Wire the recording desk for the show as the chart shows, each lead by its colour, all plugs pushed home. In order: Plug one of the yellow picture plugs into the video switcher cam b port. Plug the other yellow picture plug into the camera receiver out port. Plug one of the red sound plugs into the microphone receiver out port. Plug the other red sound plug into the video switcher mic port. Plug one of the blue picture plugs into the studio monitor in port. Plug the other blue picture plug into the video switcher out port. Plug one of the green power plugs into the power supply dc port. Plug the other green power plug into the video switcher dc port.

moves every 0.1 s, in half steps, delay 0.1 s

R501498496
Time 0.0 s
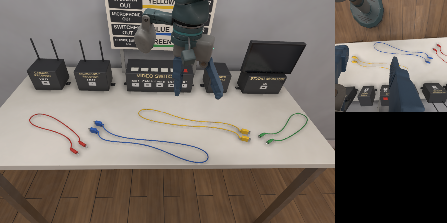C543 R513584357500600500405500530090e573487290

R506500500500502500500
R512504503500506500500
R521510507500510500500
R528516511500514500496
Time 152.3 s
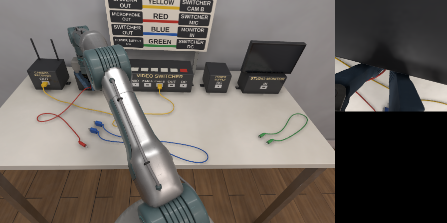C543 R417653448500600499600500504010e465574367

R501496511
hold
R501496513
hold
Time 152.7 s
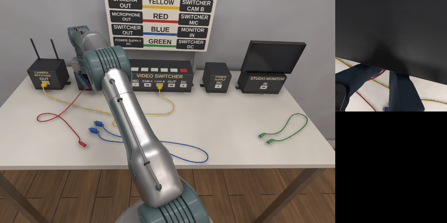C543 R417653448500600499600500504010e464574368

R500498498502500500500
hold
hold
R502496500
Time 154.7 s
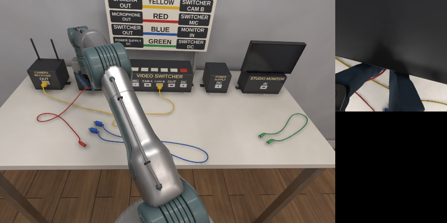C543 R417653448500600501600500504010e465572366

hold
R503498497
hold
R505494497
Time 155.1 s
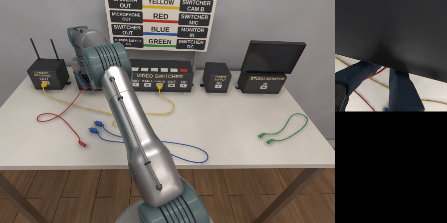C543 R418653447500600501600500504019e465571366

R505492495
R504484493
R502476490
R501470486
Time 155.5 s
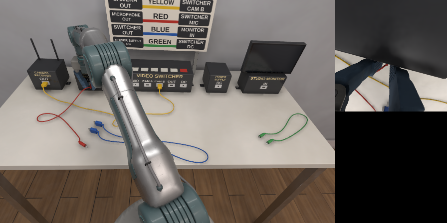C543 R418651447500600501600500504019e465570366

R500468482
R501468480
R503472478
R503482486
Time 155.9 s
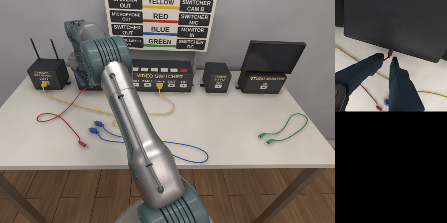C543 R418645444500600501600500504019e466566363

hold
hold
hold
R502496492502502500500
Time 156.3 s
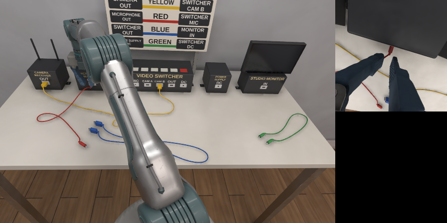C543 R418644443500600501600500504019e466564362

R503498488504506501500
R504496484506510500500
R505498481508512500500
R504498476512514501500
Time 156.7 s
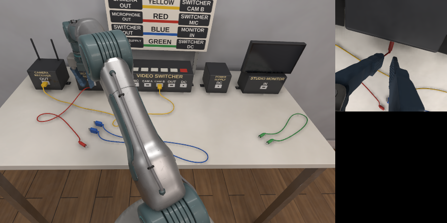C543 R418644441500600503600500500019e467561359

R505500472513516499500
R505498470513516499500
R505498470513516499500
R505496472513516499500
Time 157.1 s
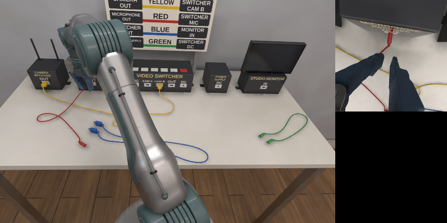C543 R419645436501599512599500489019e468552352

R504496476511512499500
R504498484509510498500
R503496488505508497500
hold
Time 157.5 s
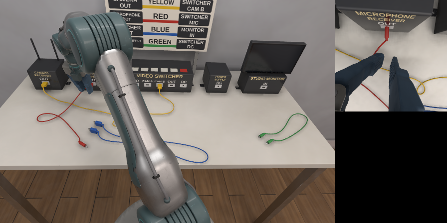C543 R420645432504598520598500478019e469547347

hold
hold
R504496493500504500500
R505496489500508500500
R504496483498512500500
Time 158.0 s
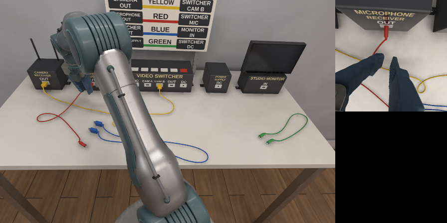C543 R420645431505598520597500477019e469547346

R506498477499516498500
R505498470497520497500
R507496465497524497500
R508496459496528499500
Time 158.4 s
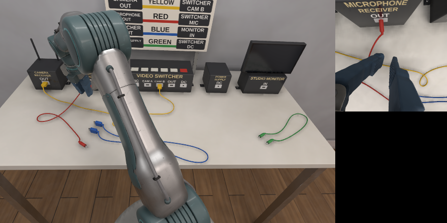C543 R421645426508598518594498466019e469546344

R507496456494530499500
R507496456494530499500
R506498458494530499500
R507498456494530499500
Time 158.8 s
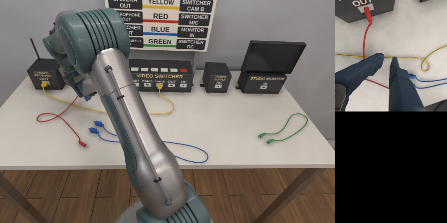C543 R422645418513598512584496446019e468544341

R507498456494532499500
R507498456494532499500
R505496456492530498500
R505496456494530500500
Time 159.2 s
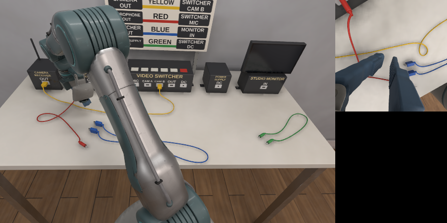C543 R423645409516599505570493429019e469542339

R505498454494530500500
R505498456494530500500
R504496458494530500500
R504496458494532500500
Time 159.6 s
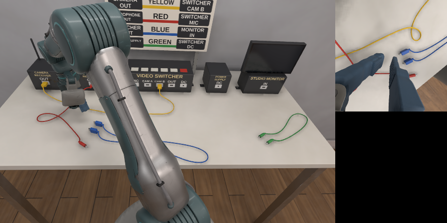C543 R424645400516599497552489415019e469540337

R505496456493532502500
R505498456493530502500
R505496456495530503500
R504496458495530503500
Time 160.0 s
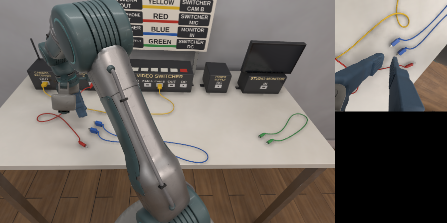C543 R424645393514599490534486407019e471538334

R502498457493532502500
R502498457493532502500
R502500457495530503500
R502500457497530503500
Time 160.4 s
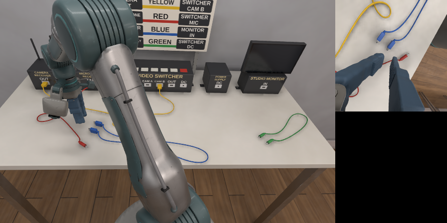C543 R425645383509598483509482402019e474535331

R503500455495532505500
R504504458495532505500
R506506460495530505500
R503512462497530505500
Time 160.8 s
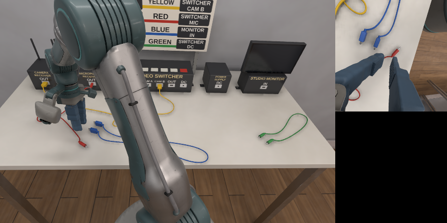C543 R425646374501598479487479403019e477532327

R504518466497530505500
R504524474497530503500
R504528483497528503500
R503524486499524504500
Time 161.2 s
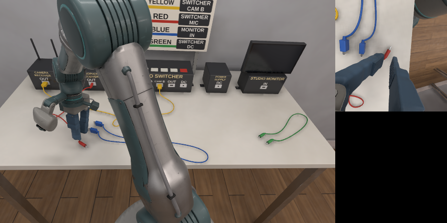C543 R426650368494597477466476409019e480530325

R502520490499518504500
R501514494499514504500
R501510496500510502500
hold
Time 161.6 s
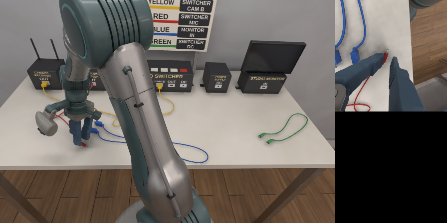C543 R426655366488597477454474415019e480530325

R501500496
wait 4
R500498498
hold
hold
R498498500
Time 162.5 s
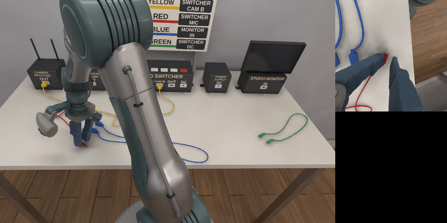C543 R426656366487597478452474416019e480530325

R495500503
R493502504500502500500
R493502504
R493500504
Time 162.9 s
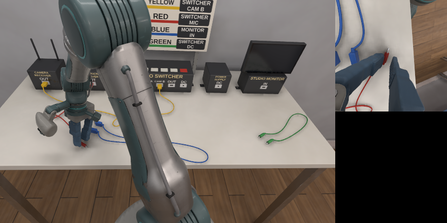C543 R425656366487597478452474416019e479531326

R495502503
R498506500
R500508498
R502508499500500500496
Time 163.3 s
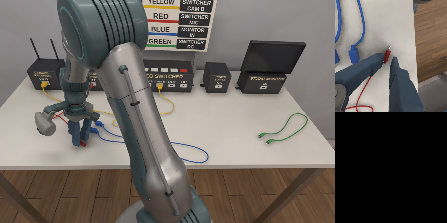C543 R424658367487597478452474416019e478532327

R502506499
R502504499500500500493
R502502499
hold
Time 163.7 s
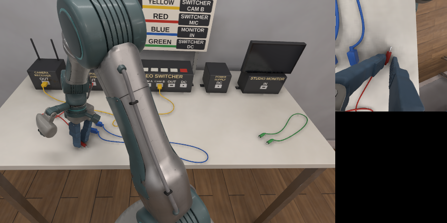C543 R424659367487597477452474416015e477533328

R502500500
hold
R502500499
hold
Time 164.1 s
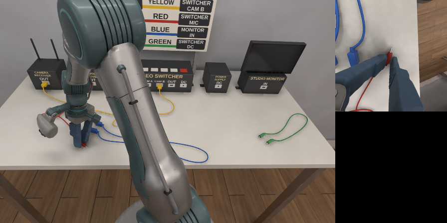C543 R424660368487597477452474416012e477533329

R502500499
hold
hold
R500498498
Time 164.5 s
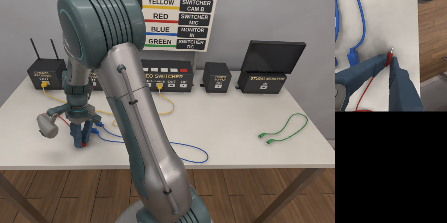C543 R424661368487597477452474416012e477533329

hold
R500500498
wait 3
R500498498
hold
R502500499
hold
R500498498
hold
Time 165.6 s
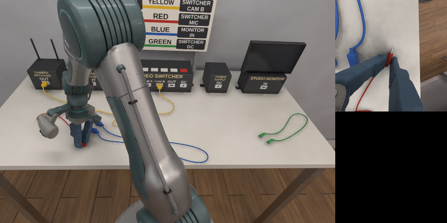C543 R424661368487597477452474416012e477533329

hold
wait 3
R502498499495500503500
R502498499490498506497
R502498499487498509500
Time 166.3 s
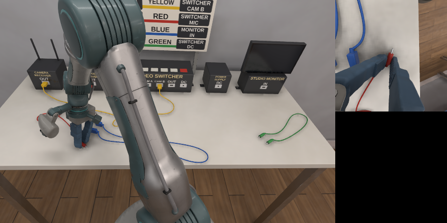C543 R424661368486596475452471417012e477533330

R503496497485500509500
R503496497488500507500
R500498498490500506500
R499498498490500506500
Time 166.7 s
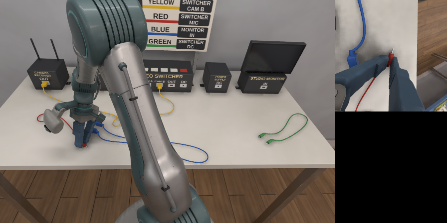C543 R425661368481592466455461420009e477535334

R500498498488500505500
R500498498490500506500
R502498499493500504500
R502498499495500503500
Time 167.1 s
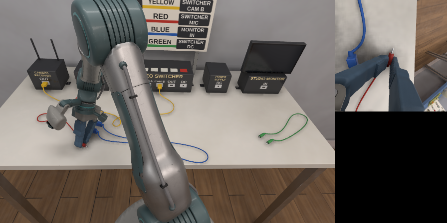C543 R424661368477589460457453423009e478537337

hold
R500500498
hold
R500500498502500500495
hold
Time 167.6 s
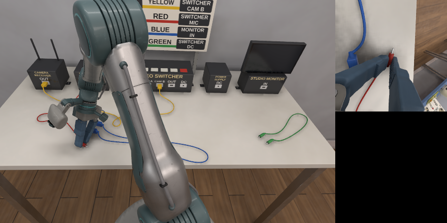C543 R425660368476588458457452424008e478537338

R500500498500500500500
hold
hold
hold
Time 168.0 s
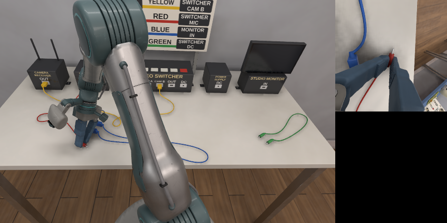C543 R425661368476588458457452424007e478538338

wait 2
R500494498
R502490499502498499500
R502484499504496499500
R504478501504494499500
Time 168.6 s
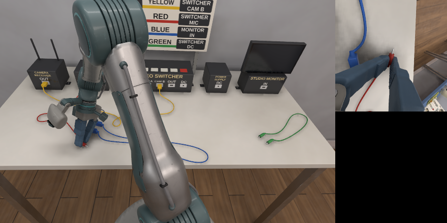C543 R425660368477588459457453423007e478537338

R505474503505492497500
R507470506505492497500
R510472511505490497500
R517474516507490498500
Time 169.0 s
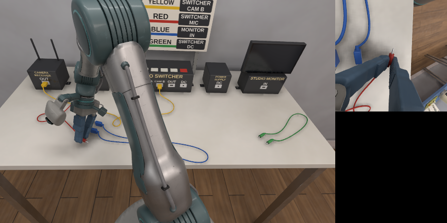C543 R425655369480590461460456419007e479535335

R519478521507490496500
R523480522507490496500
R521482522507490498500
R520482519507490498500
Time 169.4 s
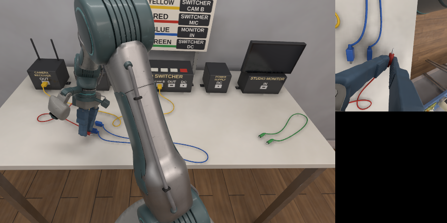C543 R429651374485592464466461415007e481534334

R517486516505492497500
R513488514505494497500
R512490511504496499500
R509492506
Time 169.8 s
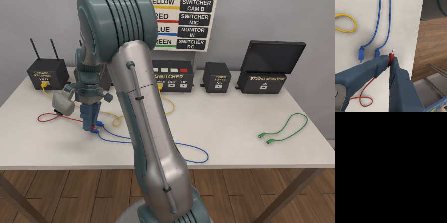C543 R433648378489594467471465411007e482533334

R506494501502498499500
hold
hold
R500498498
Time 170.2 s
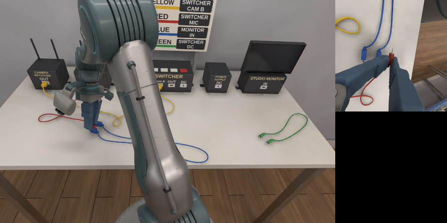C543 R434647379490594468471466410007e482533333

hold
R500494502500496500500
R499488506500492500500
R498484510502488500500
R499480514504484501500
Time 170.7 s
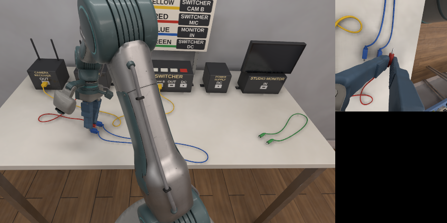C543 R433647380491594467474466410007e482533334

R500474518504478499500
R498470524504474499500
R495468528504472499500
R494468532506470500500
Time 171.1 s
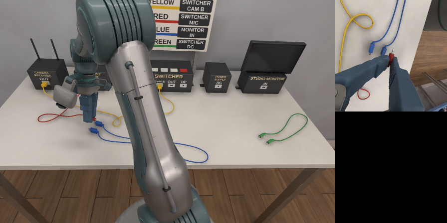C543 R433642384496595469488469406007e481534334

R498466533506468500500
R504466534506468500500
R507470537506470501500
R509476539506470501500
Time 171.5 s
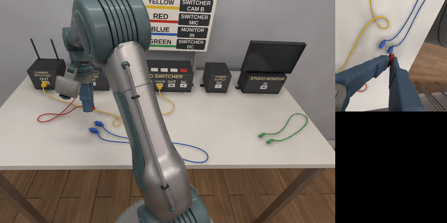C543 R432635391503596473510473404007e479536336

R512482542506468501500
R514486543506468500500
R518492542508468502500
R520498542508468502500
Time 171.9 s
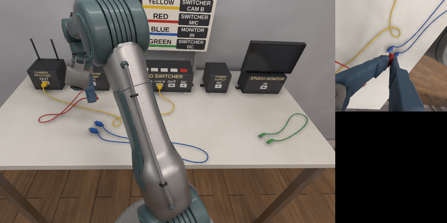C543 R434632399507597477529476408007e478538339

R523502541506470501500
R521506538505470503500
R524510537505468503500
R526512535507468504500
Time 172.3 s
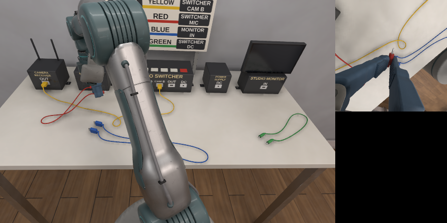C543 R439632410510598483553481417007e479540342

R529514534505470503500
R532514531505470503500
R532514529505468503500
R533516527505468503500
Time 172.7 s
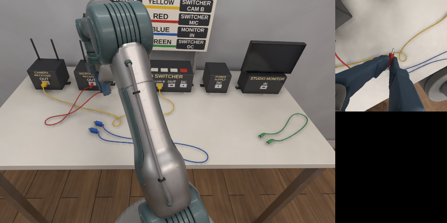C543 R444635417510599488569484429007e480541345

R535516525505470505500
R536518521505470505500
R537518517505468505500
R537518515503468505500
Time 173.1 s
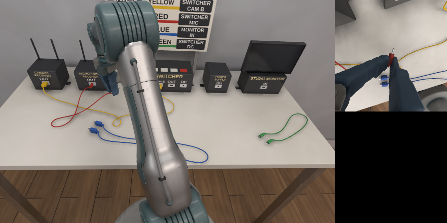C543 R452640423509599494585490449007e483541346

R538520514503470505500
R538522514503470505500
R538520512503468505500
R540518512503468505500
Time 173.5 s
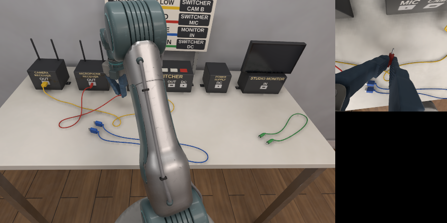C543 R459645427506600498595494470007e487540348

R538516512503472505500
R533514510501474504500
R527514509501476504500
R523512506501480504500
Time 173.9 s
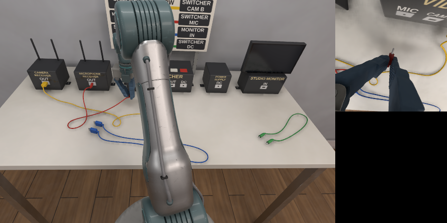C543 R467649430502600500600498492007e491541349

R517508504501486502500
R512504503500492500500
R506500501500496500500
hold
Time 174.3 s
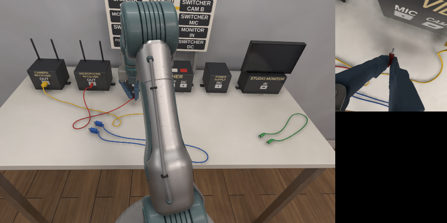C543 R471652431500600500600500503007e493541351

hold
hold
R502498500
R501498504
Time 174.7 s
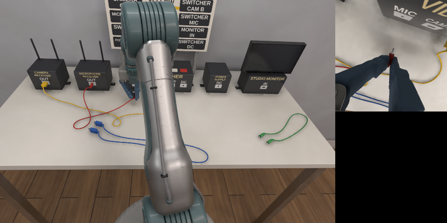C543 R471652431500600500600500504007e493541351

R501498511
R501496515
R499496520500498500500
R498496524
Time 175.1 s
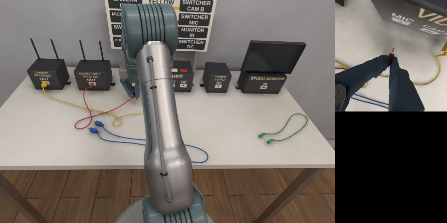C543 R471652434500600500600500504007e493543353

R500498527
R500496527
R500496527
R500498525
